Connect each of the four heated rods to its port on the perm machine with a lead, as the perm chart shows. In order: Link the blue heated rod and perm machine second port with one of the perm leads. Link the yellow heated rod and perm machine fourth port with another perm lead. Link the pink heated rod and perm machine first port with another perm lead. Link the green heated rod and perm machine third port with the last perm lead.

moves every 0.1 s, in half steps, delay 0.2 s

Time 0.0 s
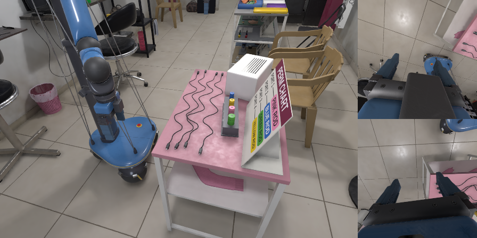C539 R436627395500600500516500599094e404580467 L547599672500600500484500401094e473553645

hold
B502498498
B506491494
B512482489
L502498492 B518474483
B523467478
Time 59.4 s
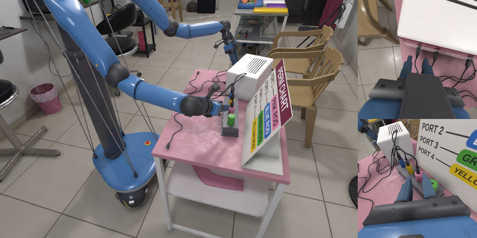C539 R543642443567546558566499425028e433599442 L583652568535591478447500415028e483594571

R455504486478492514500 L466500509500468500500
R453504486477492516500 L466500509500466500500
R453504486475492517500 L466500509500466500500
R454504485475492517500 L464498511500466500500
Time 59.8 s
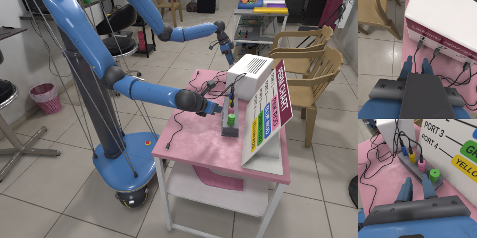C539 R534643440559561553570494429028e428602444 L577651570540591485466500406028e474600569

R454506485477492516500 L463500512500466500500
R453506486477490516500 L465500512500466500500
R454504485477490516500 L464500511500466500500
R456504483477492516500 L463500512500466500500
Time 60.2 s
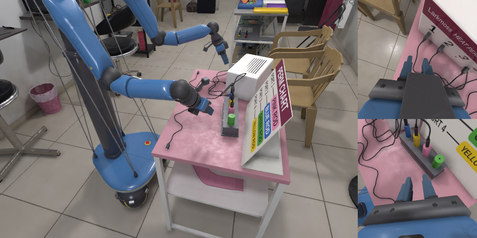C539 R523644436548577543575490435028e424604446 L569651572542590496492500400028e465605567

R457504482477492516500 L464500511500466500500
R457502482477492516500 L464500511500466500500
R458504484475490517500 L461502511500464500500
R461504484475490517500 L463502509500466500500
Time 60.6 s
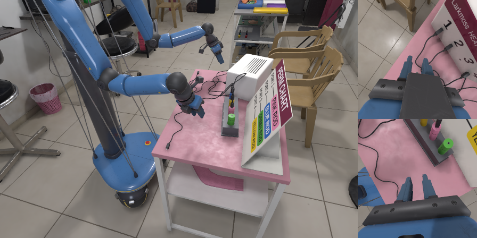C539 R513645433535588531581488442028e421605448 L561651574542590508519499402028e457608565

R460506482477492516500 L464502511501466501500
R459510481477492516500 L461504514501466501500
R459514481477492516500 L461506511500466500500
R461516481477492516500 L460510509500466500500
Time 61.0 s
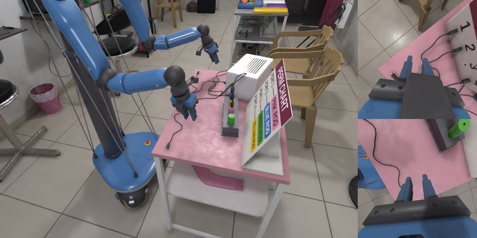C539 R504646429523596515586488450028e419606450 L552652577538590519545500411028e451609564

R461518481475492517500 L463510509500466500500
R461520481475492517500 L461512511500466500500
R461522481475492514500 L463514509500466500500
R463524480475492514500 L460516509500466500500
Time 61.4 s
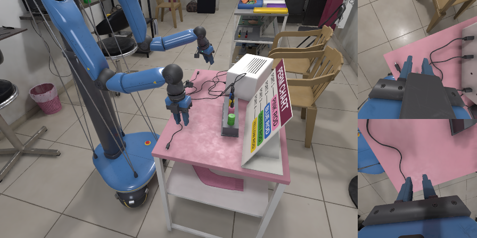C539 R495650424510599498590490458028e416608453 L544653579532590528567499426028e445610563

R464526481477492516500 L458516511500464500500
R464526481477492516500 L460516509500466500500
R467526481477492516500 L463518507500468500500
R473524482479492513500 L467516508500472500500
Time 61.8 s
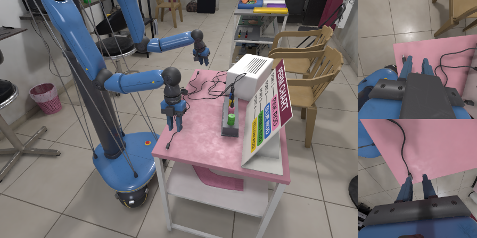C539 R487655420499598479593493465028e412609456 L535657581524590536584499446028e441611563

R478520485482494510500 L474512507499476501500
R484514491487496509500 L478510506499482501500
R489508494491498505500 L486506502501488501500
R493506495494498503500 L492504500501492501500
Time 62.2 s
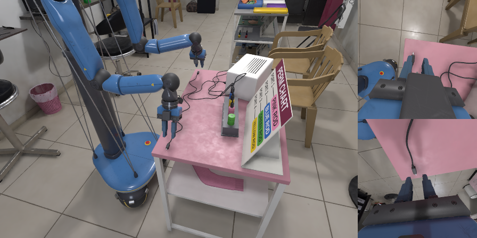C539 R481661416491593464596498471028e409610458 L528660583515591540594499466028e439611563

hold
L499500501
hold
hold
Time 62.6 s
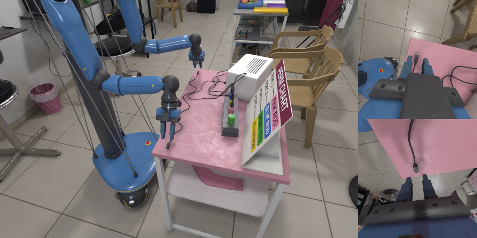C539 R479662415489591459596499473028e408610458 L525661583512590541596500473028e439611563

R500504500 L500504500
R500510500 L500510500
R499516501 L500516500
R499520501 L500522500
R499528501501500501500 L499530499
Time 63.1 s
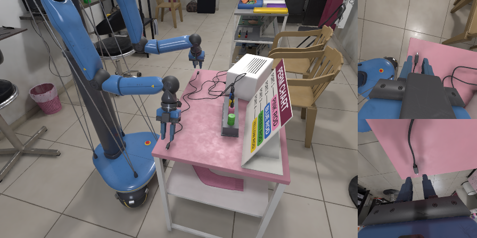C539 R479663415489591459596499473028e408610458 L525663583512591541596500473028e439611563

R499530501 L499532499499500499500
R500526500 L500528500
R500520500 L499522501
R499514501 L500514500
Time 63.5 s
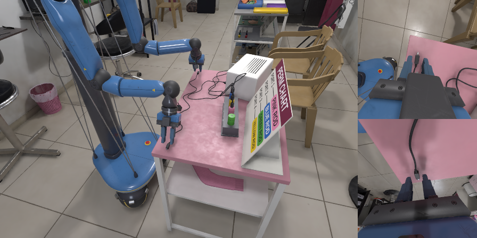C539 R479669415488591460596500473028e408610458 L525669583512591541596499473028e438611563

R500508500 L500508500
hold
hold
R500500500500500500472 L500500500500500500472
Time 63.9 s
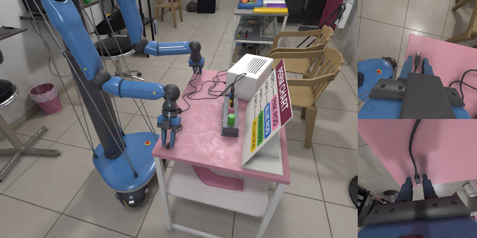C539 R479673415488591460596500473028e409610458 L525673583512591540596499473028e439611563

hold
hold
hold
hold
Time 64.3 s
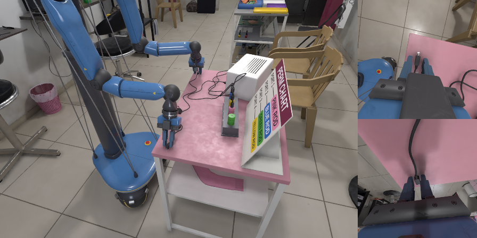C539 R479673415488591460596500473013e409610458 L525673583512591540596499473028e439611563

hold
hold
hold
R500494500501500499500 L501494499
R501488501503502497500 L503488497500504500500
